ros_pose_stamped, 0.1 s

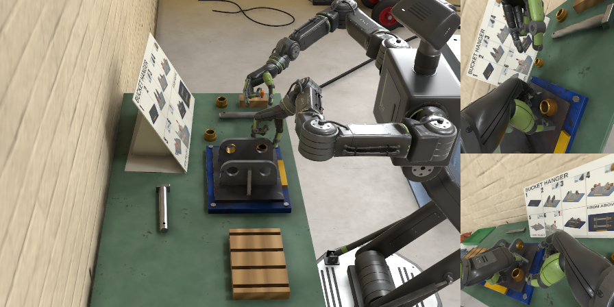R 468 -154 1001, -1 84 -54, 100 1 0, 37, tips 15 11 125, 15 82 126, 6 44 74, -10 40 66, -21 39 60. L 456 -36 930, 16 29 -94, -87 49 0, 32, tips 15 -14 124, 15 -79 126, 6 -43 74, -10 -40 66, -21 -39 59. Base. Camera 646 1501 2072, -4 -79 -61, -100 3 3
right_pose: {position: {x: 0.4676, y: -0.1538, z: 1.0011}, orientation: {x: -0.617, y: -0.626, z: -0.336, w: 0.339}}
right_gripper: {position: 0.0369}
right_thumb: {thumb_x: 0.0153, thumb_y: 0.0109, thumb_z: 0.1245}
right_index: {index_x: 0.0153, index_y: 0.0822, index_z: 0.1257}
right_middle: {middle_x: 0.0060, middle_y: 0.0435, middle_z: 0.0739}
right_ring: {ring_x: -0.0100, ring_y: 0.0402, ring_z: 0.0657}
right_little: {little_x: -0.0213, little_y: 0.0391, little_z: 0.0595}
left_pose: {position: {x: 0.4555, y: -0.0362, z: 0.9303}, orientation: {x: -0.498, y: 0.851, z: 0.086, w: 0.144}}
left_gripper: {position: 0.0320}
left_thumb: {thumb_x: 0.0152, thumb_y: -0.0143, thumb_z: 0.1244}
left_index: {index_x: 0.0153, index_y: -0.0792, index_z: 0.1255}
left_middle: {middle_x: 0.0059, middle_y: -0.0435, middle_z: 0.0738}
left_ring: {ring_x: -0.0097, ring_y: -0.0402, ring_z: 0.0661}
left_little: {little_x: -0.0209, little_y: -0.0390, little_z: 0.0592}
base: {forward: 0.0000, left: 0.0000, turn_left: 0.000}

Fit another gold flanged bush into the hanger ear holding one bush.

right_pose: {position: {x: 0.4677, y: -0.1537, z: 1.0010}, orientation: {x: -0.617, y: -0.626, z: -0.336, w: 0.339}}
right_thumb: {thumb_x: 0.0153, thumb_y: 0.0110, thumb_z: 0.1245}
right_index: {index_x: 0.0153, index_y: 0.0826, index_z: 0.1259}
right_middle: {middle_x: 0.0060, middle_y: 0.0435, middle_z: 0.0740}
right_ring: {ring_x: -0.0101, ring_y: 0.0405, ring_z: 0.0654}
right_little: {little_x: -0.0211, little_y: 0.0392, little_z: 0.0595}
left_pose: {position: {x: 0.4558, y: -0.0366, z: 0.9132}, orientation: {x: -0.498, y: 0.851, z: 0.086, w: 0.145}}
left_gripper: {position: 0.0324}
left_thumb: {thumb_x: 0.0153, thumb_y: -0.0140, thumb_z: 0.1244}
left_index: {index_x: 0.0154, index_y: -0.0794, index_z: 0.1256}
left_middle: {middle_x: 0.0059, middle_y: -0.0435, middle_z: 0.0739}
left_ring: {ring_x: -0.0098, ring_y: -0.0402, ring_z: 0.0658}
left_little: {little_x: -0.0206, little_y: -0.0390, little_z: 0.0593}
base: {forward: 0.0000, left: -0.0001, turn_left: 0.000}
